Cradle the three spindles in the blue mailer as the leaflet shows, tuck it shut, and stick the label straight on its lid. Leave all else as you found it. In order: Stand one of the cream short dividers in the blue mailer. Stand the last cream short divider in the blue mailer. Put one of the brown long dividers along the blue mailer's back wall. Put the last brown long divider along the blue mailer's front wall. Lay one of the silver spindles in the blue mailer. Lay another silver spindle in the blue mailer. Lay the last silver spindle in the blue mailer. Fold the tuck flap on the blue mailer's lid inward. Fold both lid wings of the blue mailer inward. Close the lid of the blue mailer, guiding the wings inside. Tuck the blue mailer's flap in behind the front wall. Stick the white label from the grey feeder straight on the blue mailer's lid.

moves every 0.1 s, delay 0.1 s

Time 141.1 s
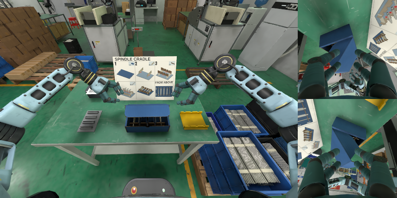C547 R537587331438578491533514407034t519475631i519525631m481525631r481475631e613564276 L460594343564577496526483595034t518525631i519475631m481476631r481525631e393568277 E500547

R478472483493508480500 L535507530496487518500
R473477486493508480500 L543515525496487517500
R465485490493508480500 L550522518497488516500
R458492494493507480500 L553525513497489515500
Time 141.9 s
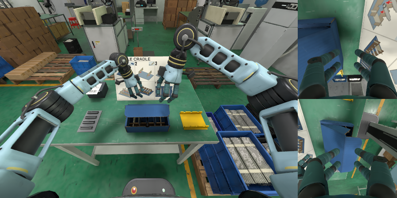C547 R515576324481597483514485402034t519475631i519525631m481525631r481475631e587548296 L488605359532595499503500600034t518525631i519475631m481475631r481525631e424563298 E500547

R458505502496506486500e441472507 L518508501
R468503501498504490500 L508503499501498502500
R482502500500503495500
L501500499
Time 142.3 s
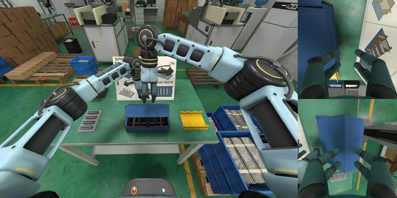C547 R500578325498597477503477403034t519475631i519525631m481525631r481475631e566537300 L496609360526597500498500600034t518525631i519475631m481475631r481525631e434563300 E500547

R499500499
R501500499500500500500
hold
hold
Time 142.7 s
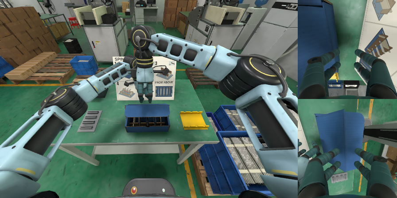C547 R498579326500598478501478402034t519475631i519525631m481525631r481475631e563537300 L496609360526597501497500600034t518525631i519475631m481475631r481525631e434563300 E500547

R500511495503499501500t500493500i500507500m500507500r500493500 L503509497t500494500i500505500m500505500r500495500
R501522492507499501500t500492500i500508500m500508500r500492500 L506519495
R501528488510500501500 L509526493t500494500i500505500m500505500r500495500
R501525487512500501500 L508524492t500494500i500505500m500505500r500495500
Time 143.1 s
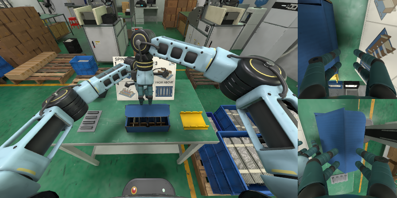C547 R498582325500598481502481402043t519470631i519529631m481530631r481471631e565538300 L497612360526597501497500600026t518521631i519478631m481478631r481522631e435564300 E500547

R501519487512500501500 L505517490t500494500i500505500m500505500r500495500
R501514489512500500500 L502509489500500500500t500494500i500505500m500505500r500495500
R500511490511500500500 L500504492t500494500i500505500m500505500r500495500
R500509491510500500500 Lt500494500i500503501m500505500r500495500
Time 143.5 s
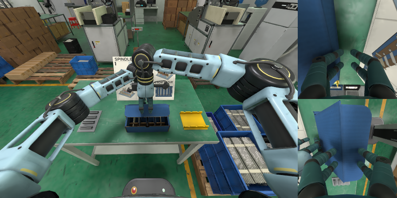C547 R498590321499600496501496400049t519467631i519533631m481533631r481467631e571539300 L499619357526597501497500600011t518514631i519486630m481484631r481517631e434567299 E500547

R500509491510500501500 Lt500494500i500502502m500505500r500495500
R501508492510500501500 Lt500494500i500501502m500505500r500495500
R500507493510500500500i500501500 Li500502501m500505500r500495500
R500506494510500500500 L500500498i500503501m500505500r500495500
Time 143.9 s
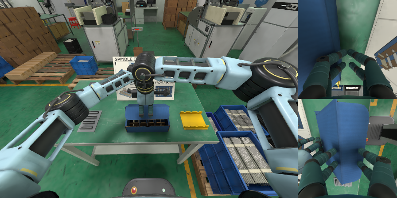C547 R498593319498600508501508400049t519467631i519533631m481533631r481467631e574538299 L499619356526597500497501600000t518507632i519493630m481489631r481511631e434568299 E500547

R500506494511500500500 Lt500498499m500505500r500495500
R500506495511500501500 Lt500496498i500503499m500503499r500498499
R500506496511500500500 Lt500493497i500507497m500507497r500493497
R500506497510500500500 Lt500490495i500512494m500512494r500489494
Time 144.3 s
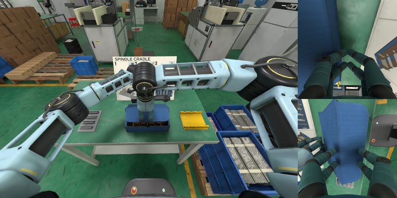C547 R498595318498598521501521402049t519467631i519533631m481533631r481467631e575537299 L499620356526597500497500600000t518507632i519494632m481493632r481507631e434568299 E500547

R500506498510500500500 Lt500487493i500516491m500516491r500485492
R500506499510500501500 Lr500485492
R501507500511500500500 Lt500488494m500515492
R500507501510500500500
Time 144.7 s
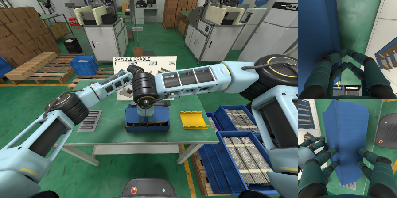C547 R498598318498594535501535406050t519467631i519533631m481533631r481467631e575536298 L499620356526597500497500600000t518505631i519494631m481495630r481506630e433568299 E500547

R500510506508500500500i500500501
R500513511m500500501
R500514514499500500500
R500514513494499500500
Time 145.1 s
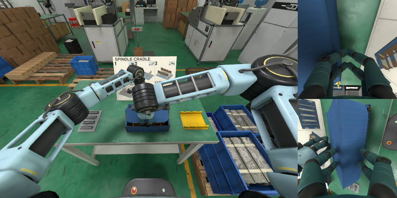C547 R498600320498591542501542409050t519467631i519534631m481534631r481467631e574537299 L499620356526597500497500600000t518505631i519494631m481495630r481506630e433568299 E500547

R500515511493500500500
R500518506494500500500i500498500m500498500
R500520498
R501520490i500497499
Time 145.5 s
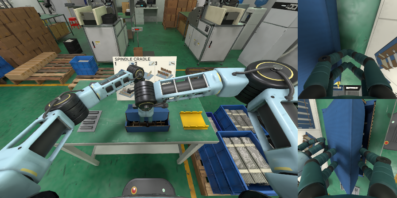C547 R498606323498594535501535406051t519467631i519535632m481535632r481467631e574540300 L499620356526597500497500600000t518505631i519494631m481495630r481506630e433568299 E500547

R501515488498500500500m500497499
R500510490495500500500r500502500
R500505494493500500500t500507500i500491499m500491499r500511499
R500503495493500500500m500491499r500512499
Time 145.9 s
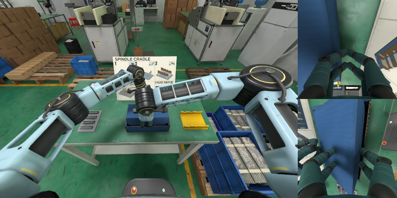C547 R498611320498594533501533406055t519464631i519536631m481535631r481464631e574543300 L499620356526597500497500600000t518505631i519494631m481495630r481506630e434568299 E500547

R500501496494500500500t500508499
hold
hold
hold
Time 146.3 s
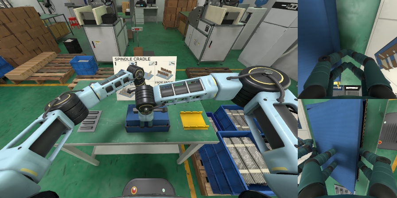C547 R498612319498596527501527404050t519467631i519533631m481533631r481466631e574544300 L499620356526597500497500600000t518505631i519494631m481495630r481506630e433568299 E500547

R501502496496500500500
R501504495492500500500t500505500i500494499m500494499r500509499
R501505495488500500500t500504500i500496499m500496499r500507499e498505501
R501505495487500500500t500502500i500497499m500497499r500505499
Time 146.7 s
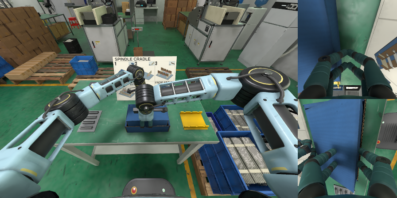C547 R498612319498597523501523403049t519467630i519532631m481532631r481467631e574544300 L499620356526597500497500600000t518505631i519494631m481495630r481506630e433568299 E500547

R501504495486500500500t500501500i500499500m500499500r500503500
R501504495486500500500t500502500i500499500m500498500r500504500
R500504496487500500500t500501500m500500501r500501500
R500505497488500500500
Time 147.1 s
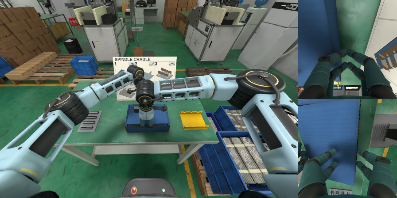C547 R498614317499600508501508400046t518468631i519530631m481530631r481468631e574547300 L499620356526597500497500600000t518505631i519494631m481495630r481506630e433568299 E500547

R500505497489500499500i500501500m500501500
R500505497490500499500m500501500
R500505497491500500500t500500501
R500505498492500500500r500501500
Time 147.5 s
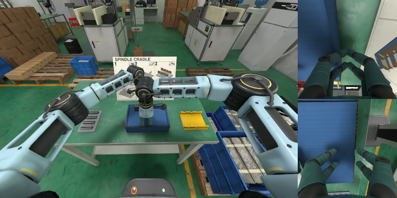C547 R498616316499600495501495400046t518468631i519531631m481531631r481468631e572549301 L499620356526597500497500600000t518505631i519494631m481495630r481506630e433568299 E500547

hold
Rt500499500i500502500m500502500r500498500
R500500499500500500500
hold
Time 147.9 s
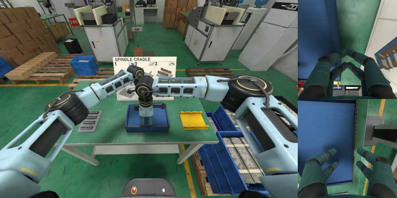C547 R498617316500599489501489401047t518467631i519531631m481531631r481468631e571551301 L499620356526597500497500600000t518505631i519494631m481495630r481506630e433568299 E500547

hold
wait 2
R500501499t500498500
R501502498499500501500
hold
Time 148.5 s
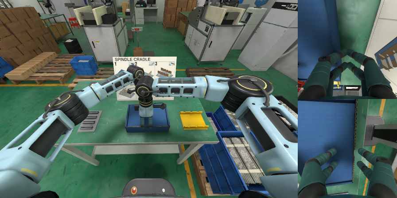C547 R498617316499599489501489401049t518467631i519533631m481533631r481467631e571551301 L499620356526597500497500600000t518505631i519494631m481495630r481506630e433568299 E500547

hold
hold
R502489499t500494500i500506500m500506500r500495500 L500487501m500514493r500486493
R504477502500500500500t500492500 L499473503t500495497i500509495m500507496r500492496
R513469513502500500500t500495500 L494460503502500501500t500506499i500496499m500495499r500505499
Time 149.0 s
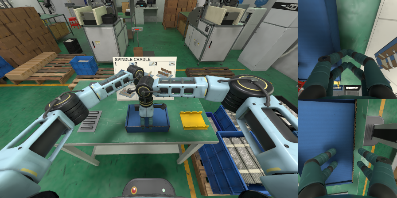C547 R498616316499599489501489401052t518465631i519534631m481534631r481466631e572551301 L499619356526597500497500600000t518505631i519494631m481495630r481506630e434568299 E500547

R524470526505500500500t500499500m500502500 L485457501505499501500t500514500i500487501m500486501r500513501
R532474537507500500500t500502500 L468465498510499502500t500513500i500486501m500486501r500513501
R536478543508500500500 L452477496514498504500m500490501r500510501
R536480543508500499500 L440488494517498505500
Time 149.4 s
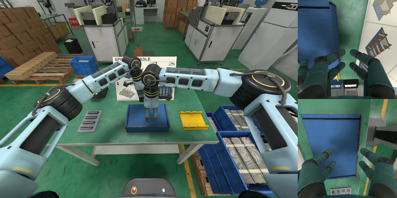C547 R505606324499600493501493400061t518461631i519538631m481538631r481462631e577546299 L494606357525597506496494600015t518516631i519485631m481485631r481515631e427562299 E500547

R534482541507500499500 L435493493518498505500
R528485533506500499500 L434494492518498505500
R521488525505500500500 L435495491518498506500
R513493514 L435495492519497506500
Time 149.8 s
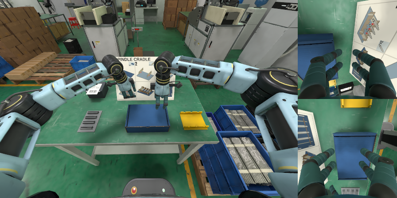C547 R517600339499600501501501400060t518462631i519538631m481538631r481462631e583543297 L472602356519594528495472596023t518520631i519480631m481480631r481520631e406561290 E500547

L435496492519497506500
R502499501 L435499494519498506500
L435503497518498506500
L436508500517498505500
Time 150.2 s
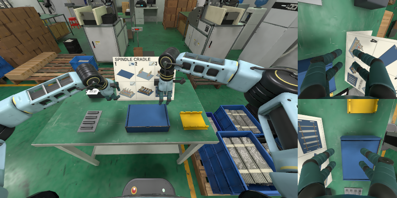C547 R520598343499600504501504400060t518462631i519538631m481538631r481462631e584543297 L449600354511586550494450587023t518520631i519480631m481480631r481520631e388561274 E500547

L437513502517498505500
L438518504517498505500
L440521506516497505500
L443522508515498505500
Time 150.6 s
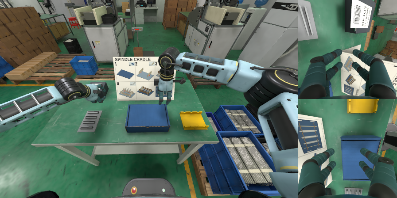C547 R520598343499600504501504400060t518462631i519538631m481538631r481462631e584543297 L427604356505574567496433574024t518520631i519480631m481480631r481520631e379560257 E500547

L448521508515498504500
L457518507512498503500
L468513504509499502500
L482508502505499502500
